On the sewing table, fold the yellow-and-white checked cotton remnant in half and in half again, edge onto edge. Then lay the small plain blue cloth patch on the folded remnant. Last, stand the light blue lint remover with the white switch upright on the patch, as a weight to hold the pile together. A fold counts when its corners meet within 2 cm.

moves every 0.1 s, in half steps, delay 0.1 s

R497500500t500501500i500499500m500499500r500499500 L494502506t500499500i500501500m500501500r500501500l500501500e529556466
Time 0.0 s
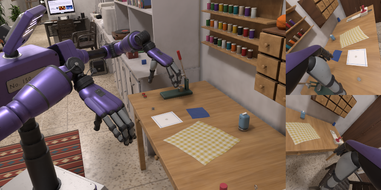C525 R452660497500600500587500450168t526482716i537682718m507683719r478684713l451681680e342614425 L519671658500600501414499551168t526519716i537317718m507317719r478316713l451319680e422636772

Rt500509501i500491501m500491500r500491500l500494504 L504500493t500491502i500509501m500509500r500509500l500507504e542582451
Rt500512501i500486501m500488500r500488500l500491505 L508510468497502500500t500488501i500514501m500512500r500512500l500508504e556580437
Rt500515501i500487500m500488500r500488500l500493503 L511512439500506500500t500485501i500514500m500512500r500512500
Rt500513500i500489500m500488500r500488500l500496502 L511510420500508497500t500489500i500511500m500512500r500512500l501507504
R497500500t500513500i500488500m500488500r500488500l501495502 L514508405500510497500t500488500i500512500m500512500r500512500l500509504
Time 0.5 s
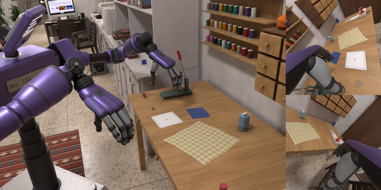C525 R452660497500600500587500450144t526497718i537666719m507670719r478670713l451672685e342614425 L521672649499600501415499553145t527503718i537334719m507330719r478330713l452332686e429645764

Rt500512500i500488500m500488500r500488500l500495503 L516510398497510497500t500488500i500513500m500512500r500512500l500511504
Rt500513500i500488500m500488500r500488500l500497501 L517510391497510497500t500488500i500512500m500512500r500512500l500509503
Rt500512500i500488500m500488500r500488500l500493503 L519514390497512494500t500489500i500512500m500512500r500512500l500511501
Rt500510500i500488500m500488500r500488500l500493503 L519514390497512494500t500490500i500512500m500512500r500512500l499508499
Rt500510500i500488500m500488500r500488500l501487504 L517512391496510496500t500490500i500512500m500512500r500512500l499507499
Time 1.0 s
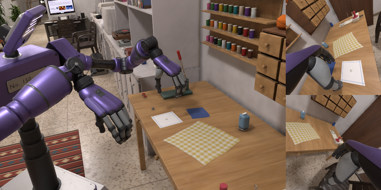C525 R452660497500600500587500450105t526517718i537646719m507650719r478650713l451664688e342614425 L527675622498600502421498561107t527485718i537354719m507350719r478350713l453350692e447659737

Rt500509500i500495500m500488500r500488500l501482502 L516512390494510494500t500491500i500505500m500512500r500512500l499508499
Rt500508500i500495500m500495500r500495500 L517514391494510494500t500491500i500505500m500505500r500505500l500505500
Rt500501500i500497500m500495500r500496500l499489500 L517514391494510494500t500498500m500505500r500504500l500505500
Rt500502500i500497500l499495500 L519514390494508494500t500497500
Rm500498500l500496500 L517514391496508493500t500499500m500501500l500501500
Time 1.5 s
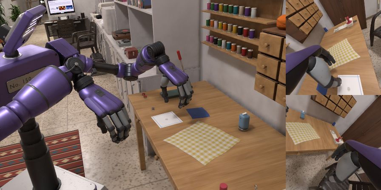C525 R452660497500600500587500450083t527527718i537636719m507636719r478637713l452642691e342614425 L532678593497600502427497568084t527474718i537365719m507364719r478363713l452360691e458664710

Rt500508499i500496499m500498499 L517514391496510493500t500492499i500504499m500502499
Rt500501500i500498500m500499500 L519514393493510493500t500498500i500501500m500501500
Ri500501500m500501500 L519516393493508493500i500499500m499500500
Rm500501501 L517520394493508493500m500499500
Ri500501500m500501500 L514526394493506493500
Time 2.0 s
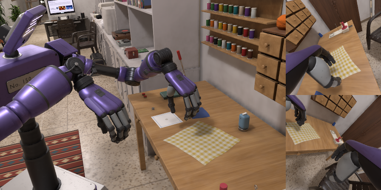C525 R452660497500600500587500450079t526530718i537634719m507635719r478636713l452639691e342614425 L538682564498600502433497575079t527471718i537366719m507365719r478364713l452360691e464663685

L511538397494506494500
L507552404
L501562412493502493500
L497564428
L495560446494500491500
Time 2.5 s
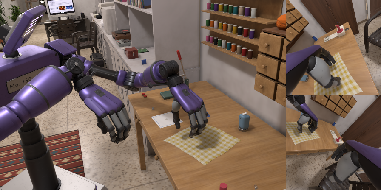C525 R452660497500600500587500450079t526529718i537635719m507635719r478636713l452639691e342614425 L540693538497600502438497578080t527471718i537365719m507365719r478364713l452360691e464664662

L493550465
L493538476
L496522490
hold
hold
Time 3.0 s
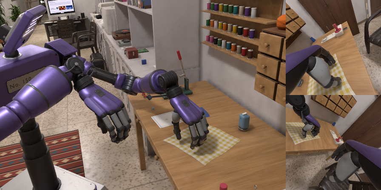C525 R452660497500600500587500450079t526529718i537635719m507635719r478636713l452639691e342614425 L540703530500600501438500578080t527471718i537365719m507365719r478364713l452360691e462668656

hold
hold
hold
L496500499
R496502501 L493500498
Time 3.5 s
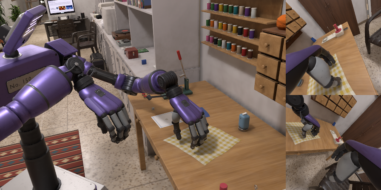C525 R452660497500600500587500450079t526529718i537635719m507635719r478636713l452639691e342614425 L540703530501600500438501578080t527471718i537365719m507365719r478364713l452360691e461669658

hold
hold
hold
L499512501e500494483
L497524500
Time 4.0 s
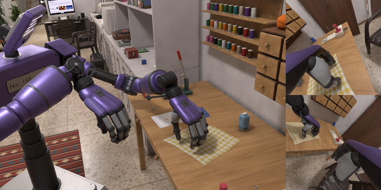C525 R452661497500600500587500450079t526529718i537635719m507635719r478636713l452639691e342614425 L540703530501600499438501578080t527471718i537365719m507365719r478364713l452360691e461670658

L496532501
L494532500
L497524500
L497516500
hold
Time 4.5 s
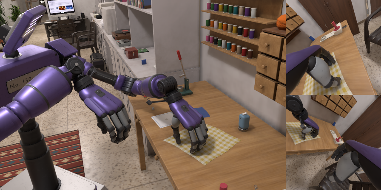C525 R452661497500600500587500450079t526529718i537635719m507635719r478636713l452639691e342614425 L539711530500600500438501578080t527471718i537365719m507365719r478364713l452360691e460672659

hold
L497504500t500501500
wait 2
L489504494
L480504488
L472504480
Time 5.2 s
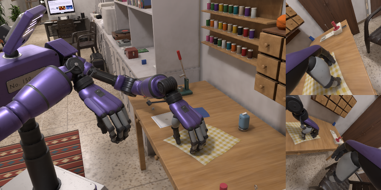C525 R452661497500600500587500450079t526529718i537635719m507635719r478636713l452639691e342614425 L539711530500600500438500578080t526471718i536365719m507365719r478364713l452360691e460673659

R497500500 L469504477
L466504474
L466504474t502501500
L465504475
L465504475
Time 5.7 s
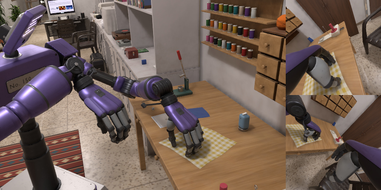C525 R452660497500600500587500450079t526529718i537635719m507635719r478636713l452639691e342614425 L532711524501600500437501578080t525471718i536365719m507365719r478364713l452360691e459674656

L465504475
L466504474i501500501
L471504478
L475504483t502500500
L480504486
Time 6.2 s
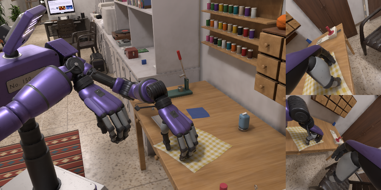C525 R451660497500600500587500450079t526529718i537635719m507635719r478636713l452639691e342614425 L524711518501600500437501578081t526472717i537365720m507365719r478364713l452360691e457676652

L483504488t502500501
L489504494
hold
L497504500t502501500i499499499
hold
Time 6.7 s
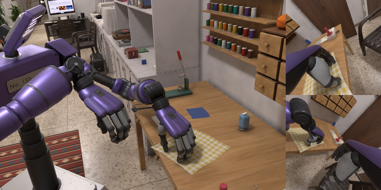C525 R451660497500600500587500450079t526529718i537635719m507635719r478636713l452639691e342614425 L521711516501600500438500578080t526471718i537365720m507365719r478364713l452360691e457676650

R499502501 L499500501
R508506503 L501478504
R522512509500502500500 L510454510
R549526516500506500500 L531438526t499500500e518460496
R575538522499510499500 L549444545500502500500
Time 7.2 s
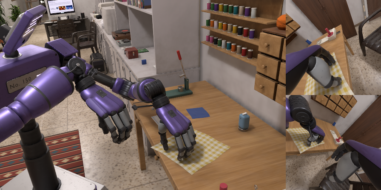C525 R454662498500600500587500450080t526529718i537635719m507635719r478636713l452639691e344614426 L522707516501600500438501578081t528471718i536365719m507365719r478364713l452360691e458675650

R589548525499512499500 L564466555
R592548525499514496500e564522572 L568484559499502501500t499500500
R590546524499516493500e560520573 L566490559499502501500
R589544525497516491500 L566486559
R590542527497514491500 L567486558500500500500
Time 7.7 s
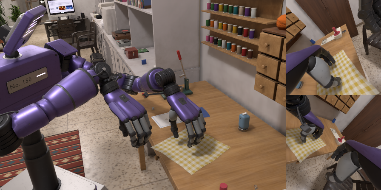C525 R477673504496600501580504440080t526529718i537635719m507635719r478636713l452639691e360617444 L538698530500600499440501580081t527471718i536365719m507365719r478364713l452360691e462667657

R590546524499514490500 L567490558
R592548523497516489500 L566490559500500497500
R589550525497514489500e547512600 L564490558500502497500
R586550525496512487500e544498602 L561496552
R582550521495512486500e538510608 L560506548
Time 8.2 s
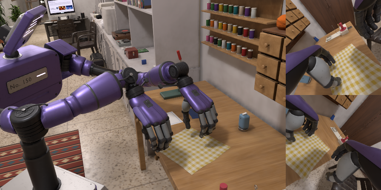C525 R502686510494600502571506430080t526529718i537635719m507635719r478636713l452639691e375620469 L556695545499600499442500581081t527471718i536365719m507365719r478364713l452360691e465661662

R565558518495510486500 L548526535500498497500
R551556515 L539532520
R531544509 L522530512
R518530505 L513522504
R507516502 L504512501
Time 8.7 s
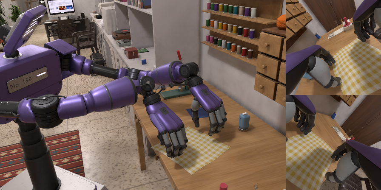C525 R519700515496600501567503426080t526529718i537635719m507635719r478636713l452639691e382623493 L569701553498600499442500582081t526471718i536365719m507365719r478364713l452360691e466658662

hold
hold
hold
hold
hold
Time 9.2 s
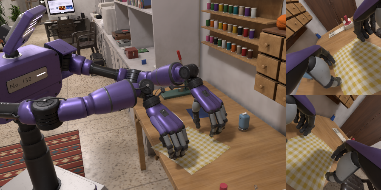C525 R520702515500600499567499426080t526529718i537635719m507635719r478636713l452639691e382625492 L570702553500600499441501581081t526471718i536365719m507365719r478364713l452360691e466659662

hold
hold
L497496500
hold
hold
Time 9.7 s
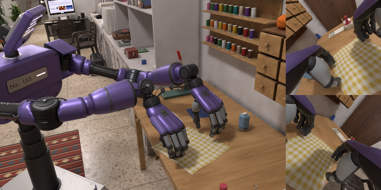C525 R520702515500600499567499426080t526529718i537635719m507635719r478636713l452639691e382625492 L570702553500600499441501581081t526471718i536365719m507365719r478364713l452360691e466659662

hold
R497514500 L497512503
R497526500 L497526503
R497536500 L500536503
R497536500 L499536501
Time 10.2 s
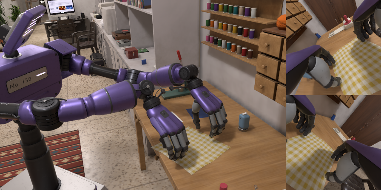C525 R520705515500600499567499426080t526529718i537635719m507635719r478636713l452639691e382627493 L570705554500600499441501581081t526471718i536365719m507365719r478364713l452360691e465660662

R497528500 L497526500
R496518501 L494518500
L497508500
R494504500
hold
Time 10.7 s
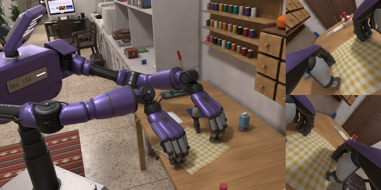C525 R521711515500600499567499426079t526529718i537635719m507635719r478636713l452639691e382630494 L571711554500600499441501581080t526471718i536365719m507365719r478364713l452360691e464663662

hold
Rt500504500i500496500m500496500r500496500l500496500 Lt500496500i500503501m500503501r500504500l500505500
Rt500505500i500495500m500495500r500495500l500495500 Lt500495500i500504501m500504501r500505500
Rm500495500r500495500l500495500 Li500505500m500504500r500505500l500505500
Rt500504500i500495500m500495500r500495500l500495500 Lt500495500i500506500m500505500r500505500l500505500
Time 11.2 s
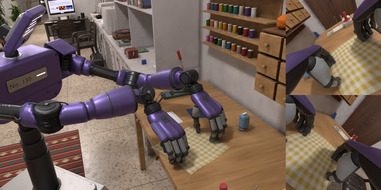C525 R521711515500600500567500426074t526531718i537632719m507632719r478633713l452636691e382630493 L571711554500600499441501581076t526469718i536367720m507367719r478367713l452364691e464663662

Rt500504500i500495500m500495500r500495500l500495500 Li500507500m500505500r500505500l500505500
Rt500504500i500496500m500495500r500495500l500495500 Lt500495500m500505500r500505500l500505500
Rt500504500i500496500m500495500r500495500l500495500 Lt500495500i500507500m500505500r500505500l500505500
Rt500505500i500496500m500495500r500495500l500495500 Lt500495500i500507500m500505500r500505500l500505500
Rt500505500i500496500m500495500r500495500l500495500 Lt500494499i500507499m500505500r500505500l500505500
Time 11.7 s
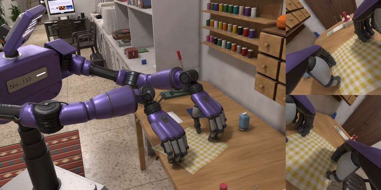C525 R521711515500600500567500426063t526535718i536625719m507624719r478625713l452628691e382630494 L571711554500600499441500581064t527466718i536376720m507374719r478375713l452372691e464663662

Rt500505500i500496500m500495500r500495500l500495500 Lt500493499i500507499m500505500r500505500l500505500
Rt500505500i500496500m500495500r500495500l500495500 Li500507500m500505500r500505500l500505500
Rt500506500i500496500m500495500r500495500l500495500 Lt500495500m500505500r500505500l500505500
Rt500506500i500496500m500495500r500495500l500495500 Lt500496500i500505500m500505500r500505500l500505500
Rt500506500i500496500m500495500r500495500l500495500 Lt500496500i500507499m500505500r500505500l500505500
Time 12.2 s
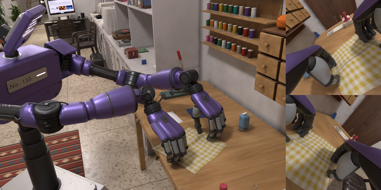C525 R521711515500600500567500426050t526541718i536618719m507616719r478617713l452620691e382630494 L571711554500600499441501581048t527459717i536386720m507383719r478383713l452380691e464663662

Rt500506500i500496500m500495500r500495500l500495500 Lt500495500m500505500r500505500l500505500
Rt500506500i500496500m500495500r500495500l500495500 Li500505500m500505500r500505500l500505500
Rt500507499i500496500m500495500r500495500l500495500 Lt499495500i500504500m500505500r500505500l500505500
Rt500507499i500496500m500495500r500495500l500495500 Lt499495500i500505500m500505500r500505500l500505500
Rt500506500i500495500m500495500r500495500l500495500 Lt499494500i500506500m500505500r500505500l500505500
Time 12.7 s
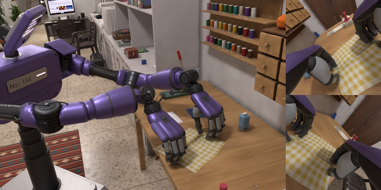C525 R521711515500600500567500426034t526549718i536612719m507608719r478609713l452612691e382630493 L571711554500600499441501581036t527454718i536393720m507390719r478391713l452388691e464663662

Rt500504500i500495500m500495500r500495500l500495500 Lt500494500i500505500m500505500r500505500l500505500
Rt500504500i500495500m500495500r500495500l500495500 Lt500494500i500506500m500505500r500505500l500505500
Rt500505500i500495500m500495500r500495500l500495500 Lt500494500i500506500m500505500r500505500l500505500
Rt500505500i500495500m500495500r500495500l500495500 Lt500493500i500506500m500505500r500505500l500505500
Rt500505500i500495500m500495500r500495500l500495500 Lt500493500i500507500m500505500r500505500l500505500
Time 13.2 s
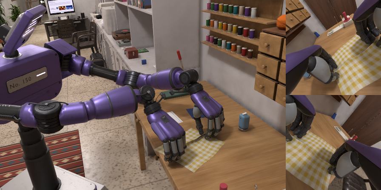C525 R521711515500600499567499426020t526556718i536605719m507600719r478601713l452604691e382630493 L571711554500600499441501581020t526446718i536401720m507399719r478399713l452396691e464663662

Rt500506500i500495500m500495500r500495500l500495500 Lt500493499i500507499m500505500r500505500l500505500
Rt500506500i500494500m500495500r500495500l500495500 Lt500492499i500508499m500505500r500505500l500505500
Rt500506500i500494500m500495500r500495500l500495500 Lt500493499i500507499m500505500r500505500l500505500
Rt500506500i500494500m500495500r500495500l500495500 Lt500494500m499505500r500505500l500505500
Rt500506500i500494500m500495500r500495500l500496500 Lt500498500i500503499m500505500r500505500l500504500
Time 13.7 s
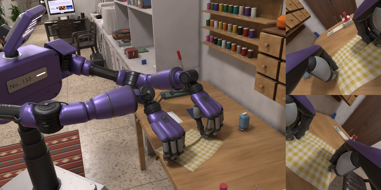C525 R521711515500600499567499426004t526564718i536597720m507592719r478593713l451596691e382630493 L571711554500600499441501581005t526439718i537409720m507406719r478407713l452404691e464663662

Rt500507499i500493499 Lt500496499i500503499m500501500
Rt500505499i500495499m500499499 Lt501485496i499508497m500503498
Rt501515496i500491497m500495498 Lt502475493i499514496m500505497
Rt502525492i499487495m500493497 Lt503468489i498518493m500507496
Rt503532488i498483493m500490495
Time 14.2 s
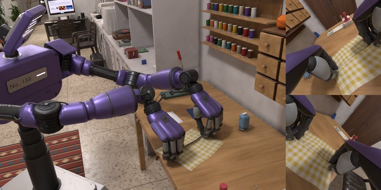C525 R521711515500600499567499426000t526566719i537593720m507590720r478588713l451592691e382630493 L571710554500600499441501581001t526437718i537410720m507410719r478412713l452408691e464663662

L499508501m501505498
hold
Rm501491496
hold
hold
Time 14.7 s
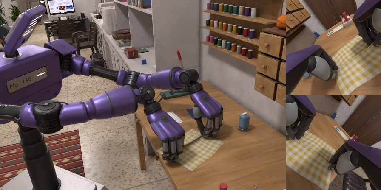C525 R521711515501600499567499426000t526567718i536593720m506589720r478588713l451592691e382630493 L570710554500600499441501581000t525436718i536411720m508412718r478412713l452408691e464663662

hold
hold
hold
hold
hold
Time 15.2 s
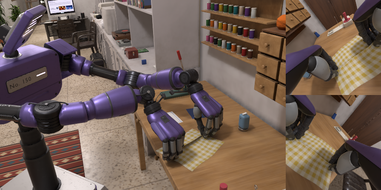C525 R521711515501600499567499426000t526567718i536593720m506589720r478588713l451592691e382630493 L570710554500600499441501581000t525436718i536411720m508412718r478412713l452408691e464663662

hold
hold
hold
hold
hold
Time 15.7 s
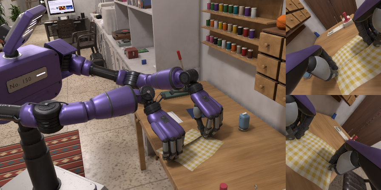C525 R521711515501600499567499426000t526567718i536593720m506589720r478588713l451592691e382630493 L570710554500600499441501581000t525436718i536411720m508412718r478412713l452408691e464663662

hold
hold
hold
hold
hold
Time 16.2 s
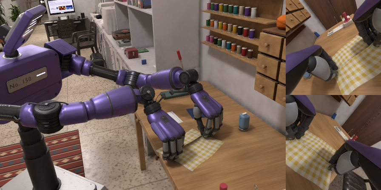C525 R521711515501600499567499426000t526567718i536593720m506589720r478588713l451592691e382630493 L570710554500600499441501581000t525436718i536411720m508412718r478412713l452408691e464663662

R494504500496500496500t503527490i500485494m501494496r500502500l500502500
R493502501489500491500t501510495i500499497m501505498r499511500l499510501e501506513
R493502504487500490500t500492499i500513501m501512498r500515500l500514500
R496502501490500493500t500485500i499512499m501514499r500522501l500518500
R500500497494498497500t500480502i500516500m500518501r501512500l501513499
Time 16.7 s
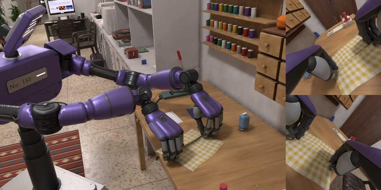C525 R520711515507600493566491426001t527569716i537597719m507595718r478598713l451601692e381630490 L570710554500600499441501581000t525436718i536411720m508412718r478412713l452408691e465663662

R501500496t499482501i500508499m500512501r500508500l501509500
R501502496501500501500t499487501m499506501
R501504496t499490501l500502500
R500504497
R500504497t499495501
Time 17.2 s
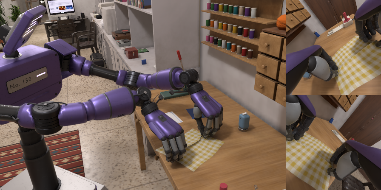C525 R522710514508599491567488426035t527550717i536611719m507612719r478612713l452615691e381630490 L570710554500600499441501581000t525436718i536411720m508412718r478412713l452408691e465663662

R500504497t499497501
R501504496t499498501
R501504496t499500501
R501504496t499502500
Rt499504500
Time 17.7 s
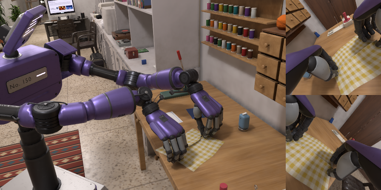C525 R523710513507599492567489426039t526546718i536611719m507612719r478612713l452616691e381630491 L570710554500600499441501581000t525436718i536411720m508412718r478412713l452408691e465663662

Rt500505500
R497504497t500506500
Rt500505499
R499504499t500504499
Rt500503499
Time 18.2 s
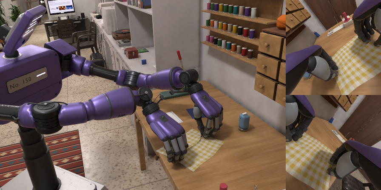C525 R523710512508599492567489426034t526551718i536611719m507612719r478612713l452616691e381630491 L571710554500600499441501581000t525436718i536411720m508412718r478412713l452408691e465663662

Rt500502500
hold
hold
hold
hold
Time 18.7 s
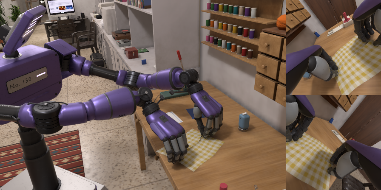C525 R523710512508599491567488426031t526554718i536611719m507612719r478612713l452616691e381630491 L571710554500600499441501581000t525436718i536411720m508412718r478412713l452408691e465663662

R496502501499500501500t500496499i500504500m500503500r500504500l500504500
R497502503500498503500t500486499i500512500m500512500r500512500l500512500
R496502504500498503500t499477499i500517500m500517500r500514499l500517500
R496502501500498503500t500477499r500513500
R494502503t500482500r500507500
